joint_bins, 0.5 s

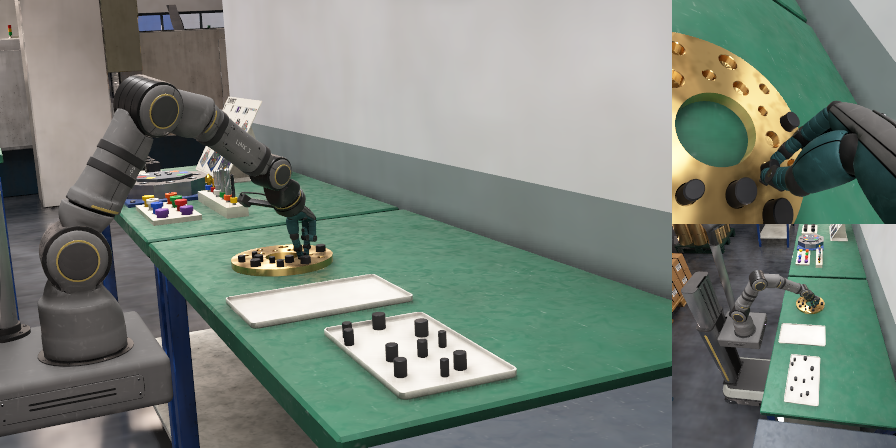R joints 1 26 27 102 -3 17 -12, 523 230 30, 2 4 -100, 82 57 4, 1, tips 14 30 105, 13 49 106, 6 38 54. Torso joints 475. Base. Camera -63 -1412 441, 37 91 -20, 92 -38 -5

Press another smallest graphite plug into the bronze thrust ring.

128 121 127 126 129 136 131 7 128 118 131 126 138 131 128 128 128 128 128 128 128
